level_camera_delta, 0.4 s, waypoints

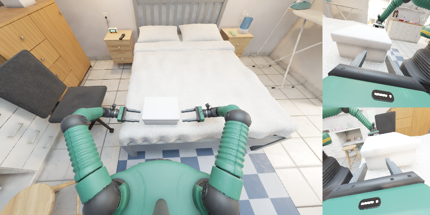R 168 707 422, -97 24 0, -1 -6 100, 66. L -174 708 420, 97 24 0, -1 6 -100, 67. Base. Head 0 54. Camera 1335, 0 82 58, 100 0 0

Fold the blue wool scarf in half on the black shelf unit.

R512475481521491476496 L488474481521508524492 B500500500 E500500
